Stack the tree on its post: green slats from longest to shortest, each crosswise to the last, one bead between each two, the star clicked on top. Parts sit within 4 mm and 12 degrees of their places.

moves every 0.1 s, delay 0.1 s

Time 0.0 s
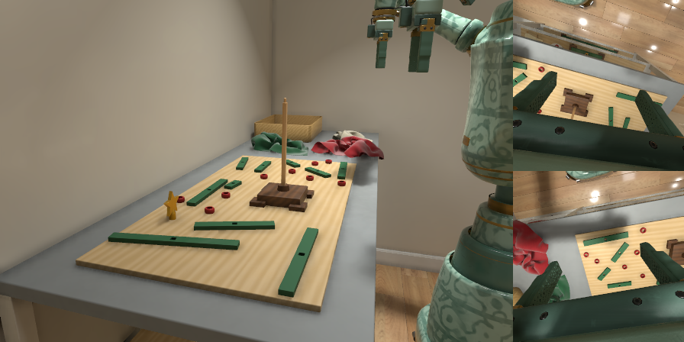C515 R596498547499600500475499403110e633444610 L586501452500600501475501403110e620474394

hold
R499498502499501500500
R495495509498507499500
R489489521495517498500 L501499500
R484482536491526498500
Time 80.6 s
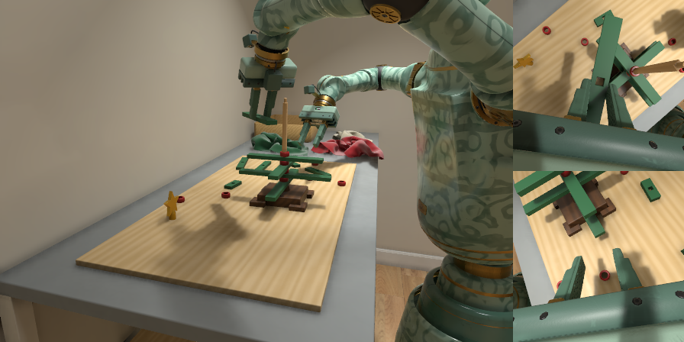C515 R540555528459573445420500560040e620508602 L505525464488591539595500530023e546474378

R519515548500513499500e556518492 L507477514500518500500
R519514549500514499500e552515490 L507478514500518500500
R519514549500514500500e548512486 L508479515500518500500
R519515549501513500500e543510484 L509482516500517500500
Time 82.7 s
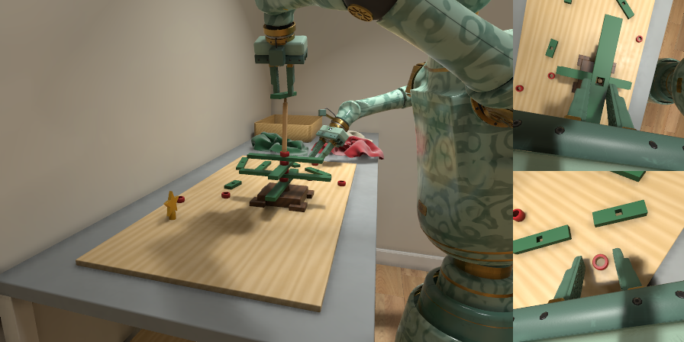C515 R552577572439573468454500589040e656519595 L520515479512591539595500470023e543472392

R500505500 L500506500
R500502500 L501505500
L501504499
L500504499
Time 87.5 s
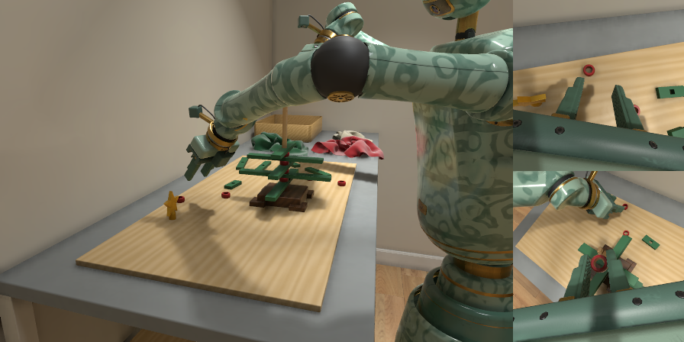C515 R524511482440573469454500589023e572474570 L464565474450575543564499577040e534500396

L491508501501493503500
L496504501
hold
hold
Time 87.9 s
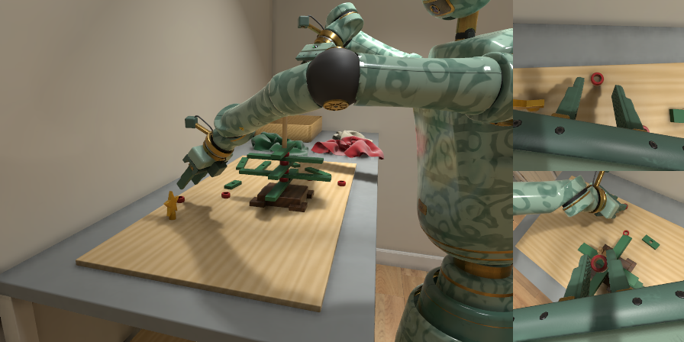C515 R524511482440573469454500589023e572474570 L459569474443573537554500584040e533504401

hold
hold
R497500499
R492501497
R490502495
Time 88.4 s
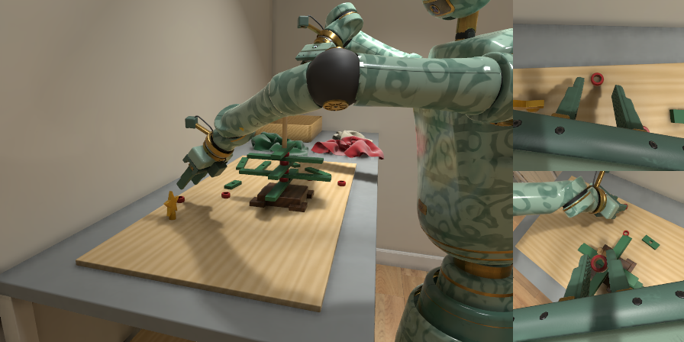C515 R522511482440573469454500589023e571475569 L459569474442573537554500584040e533504401

R489502495
R491502497
R495503498
R498504499
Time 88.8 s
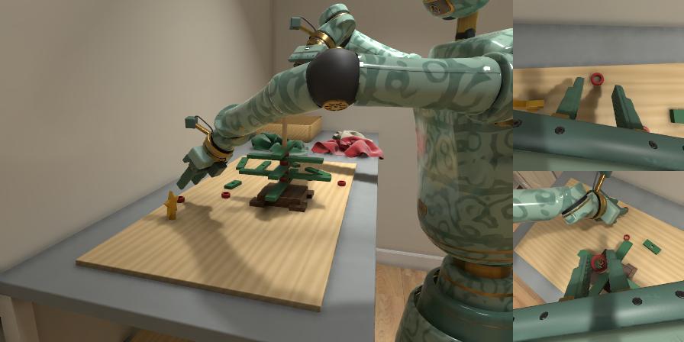C515 R518513480440573469454500589023e569475568 L459569474442573537554500584040e533504401

R500505499
R501506500
R501506500
R501505500
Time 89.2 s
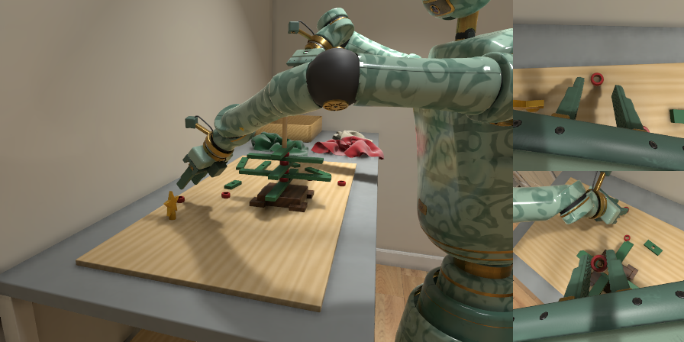C515 R517515480440573469454500589023e568477567 L459569474442573537554500584040e533504401

R501504500
R501503500
R501503500
hold
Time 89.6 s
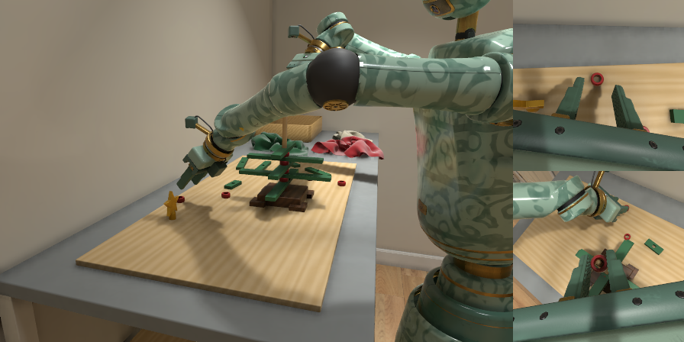C515 R518517480440573469454500589023e568478567 L459569474442573537554500584040e533504401

hold
hold
R501506500
R501514500e498504500
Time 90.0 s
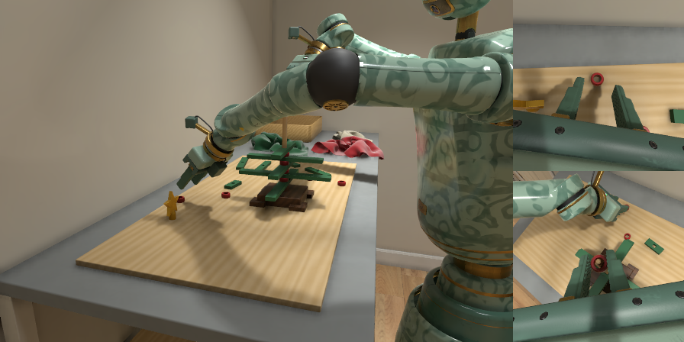C515 R518519480439573469454500589023e567478568 L459569474442573537554500584040e533504401

R501527500e495510500
R501537500e492516499
R501542500
R502541500
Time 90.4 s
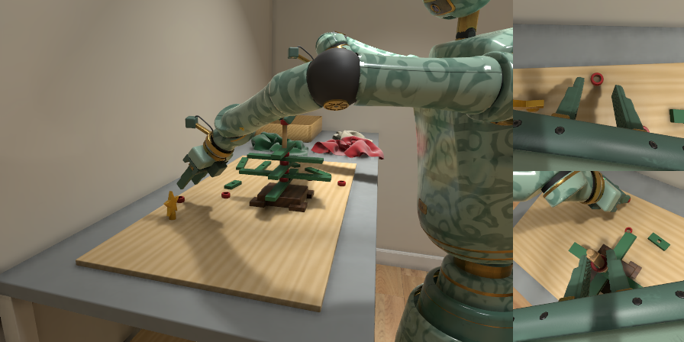C515 R517534480440573469454500589023e564485567 L459570474443573537554500584040e533504401

R502530500
R502518500
R502509500
R501504500500500500517
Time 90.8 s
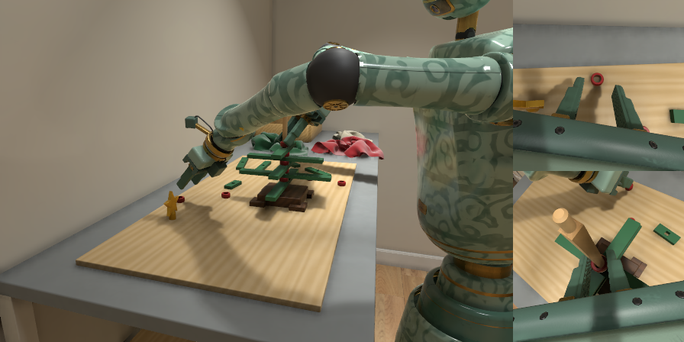C515 R517543480439573469454500589023e562490567 L459569474442573537554500584040e533504401

hold
hold
hold
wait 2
R501498500
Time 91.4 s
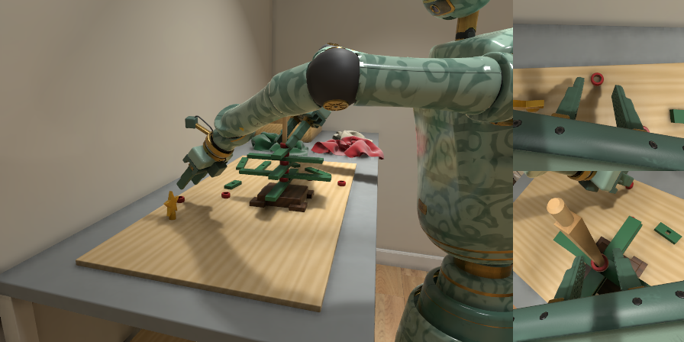C515 R518544480439573469454500589040e562491567 L459569474442573537554500584040e533504401

R505493502
R510489505
R515486509500503500500
R517484513500507500500
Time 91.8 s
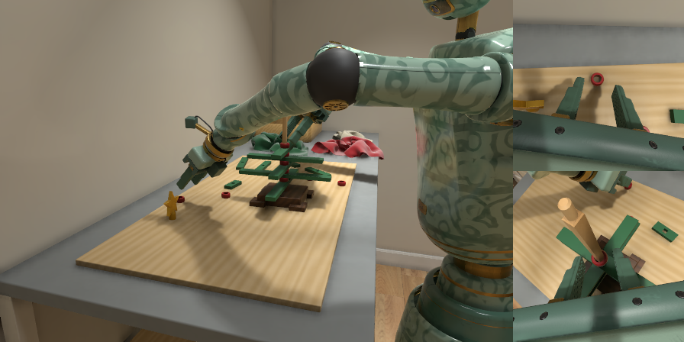C515 R521540482439573470456500590040e564488570 L459569474442573537554500584040e533504401

R514485519501512500500
R510486524501516500500e510482502
R507487528500518500500e512482503
R505489530500519499500
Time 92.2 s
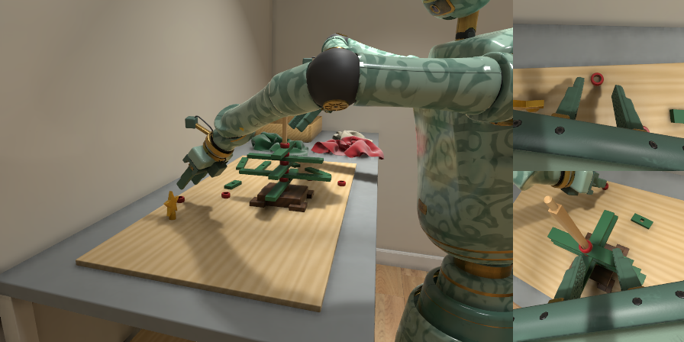C515 R526534490434573481473500596040e568483571 L459569474442573537554500584040e533504401

R503490530501518499500
R501491530501518500500
R497495530501518500500
R494500530501519500500
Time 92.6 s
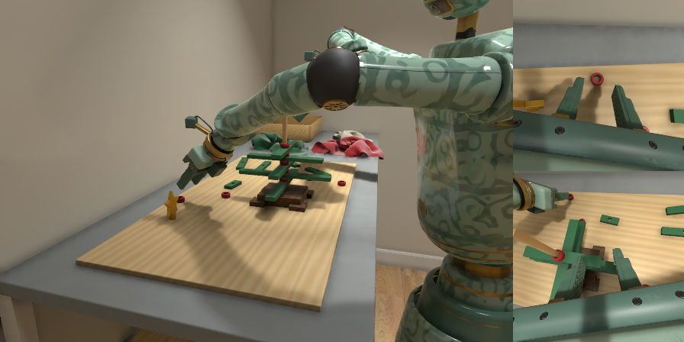C515 R527530505432573502503500600040e574478575 L459569474442573537554500584040e533504401

R491505529501519500500
R489508528501518500500
R487509527500518500500
R487511526500518501500
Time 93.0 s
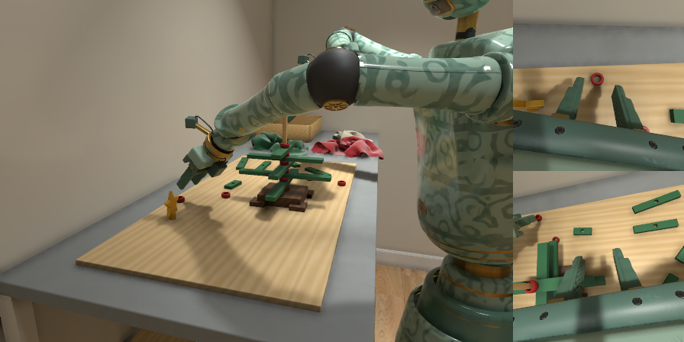C515 R523533516435573519527500596040e574478575 L459569474442573537554500584040e533504401

R487512524501518500500
R486513523501518500500
R485513523501518501500
R485514523501518500500
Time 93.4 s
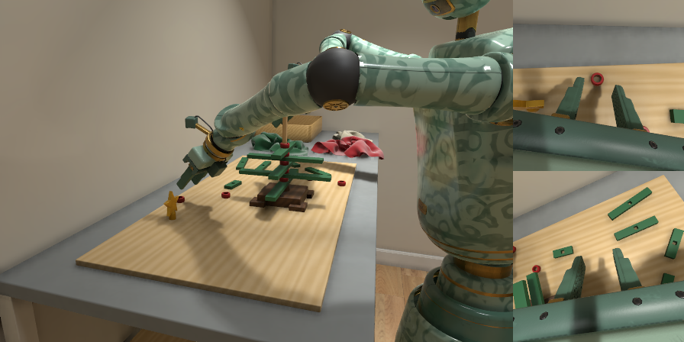C515 R516539527442573536553500585040e572480574 L459569474442573537554500584040e533504401

R485514522500518500500
R485514521500518501500
R485515521501517501500
R486515520501517500500
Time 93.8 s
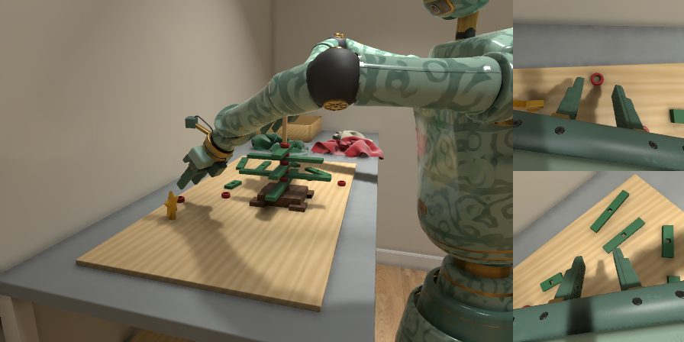C515 R509546537454573550574500567040e567484571 L459569474442573537554500584040e533504401

R485514520500518500500
R485515520500517500500
R485515520501517501500
R485515519501517501500
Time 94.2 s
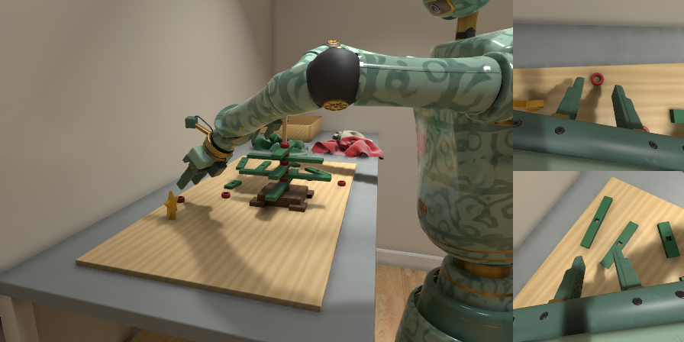C515 R501554548472573562591500541040e561490566 L459569474442573537554500584040e533504401

R484515518500517501500
R484515518500517500500
R484516519500517500500
R484516518500517501500
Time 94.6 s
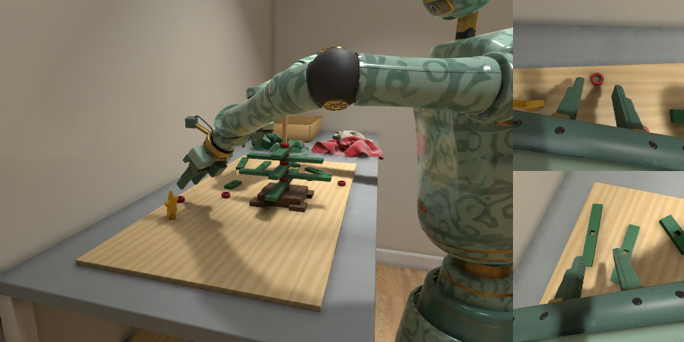C515 R494561556490573567599499515040e556498559 L459569474442573537554500584040e533504401

R485515517501517501500
R486513515501515501500
R489510511500511501500
R493506507500506501500
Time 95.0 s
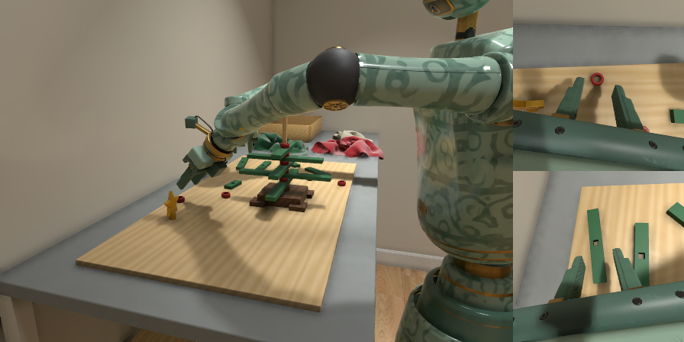C515 R489567563505573568600499493040e551505552 L459569474442573537554500584040e533504401

R497502503500502501500
R499500501
hold
R500499500500500500500
hold
